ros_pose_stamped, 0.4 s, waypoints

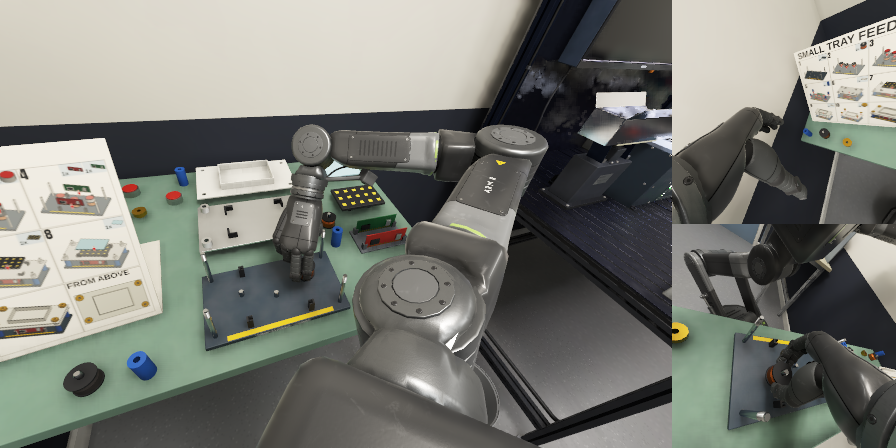R 230 -392 57, 0 0 -100, -24 97 0, 28, tips 15 25 124, 24 68 125, 6 68 125, -10 42 56, -22 42 51. L 500 125 314, 0 0 -100, -100 0 0, 96, tips 15 12 123, 21 -106 124, 4 -106 125, -13 -107 122, -28 -104 102. Base. Head -67 40. Camera 84 -80 487, 22 -71 -67, -91 -39 11
right_pose: {position: {x: 0.2305, y: -0.3921, z: 0.0570}, orientation: {x: -0.123, y: 0.992, z: -0.001, w: 0.001}}
right_gripper: {position: 0.0279}
right_thumb: {thumb_x: 0.0152, thumb_y: 0.0247, thumb_z: 0.1243}
right_index: {index_x: 0.0236, index_y: 0.0677, index_z: 0.1254}
right_middle: {middle_x: 0.0062, middle_y: 0.0675, middle_z: 0.1255}
right_ring: {ring_x: -0.0105, ring_y: 0.0421, ring_z: 0.0562}
right_little: {little_x: -0.0219, little_y: 0.0417, little_z: 0.0508}
left_pose: {position: {x: 0.4997, y: 0.1250, z: 0.3144}, orientation: {x: 0.707, y: -0.707, z: -0.001, w: 0.000}}
left_gripper: {position: 0.0960}
left_thumb: {thumb_x: 0.0151, thumb_y: 0.0120, thumb_z: 0.1231}
left_index: {index_x: 0.0211, index_y: -0.1056, index_z: 0.1242}
left_middle: {middle_x: 0.0040, middle_y: -0.1062, middle_z: 0.1253}
left_ring: {ring_x: -0.0125, ring_y: -0.1069, ring_z: 0.1215}
left_little: {little_x: -0.0281, little_y: -0.1044, little_z: 0.1022}
base: {forward: 0.0000, left: 0.0000, turn_left: 0.000}
head: {pan: -1.172, tilt: 0.694}

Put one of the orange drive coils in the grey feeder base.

right_pose: {position: {x: 0.2299, y: -0.3906, z: 0.0439}, orientation: {x: -0.129, y: 0.992, z: 0.002, w: 0.002}}
right_gripper: {position: 0.0131}
right_thumb: {thumb_x: 0.0163, thumb_y: 0.0410, thumb_z: 0.1203}
right_index: {index_x: 0.0225, index_y: 0.0593, index_z: 0.1234}
right_middle: {middle_x: 0.0059, middle_y: 0.0591, middle_z: 0.1231}
right_ring: {ring_x: -0.0107, ring_y: 0.0424, ring_z: 0.0560}
right_little: {little_x: -0.0215, little_y: 0.0417, little_z: 0.0507}
left_pose: {position: {x: 0.4994, y: 0.1250, z: 0.3144}, orientation: {x: 0.707, y: -0.707, z: 0.000, w: 0.000}}
base: {forward: 0.0001, left: -0.0002, turn_left: 0.001}
head: {pan: -1.166, tilt: 0.694}
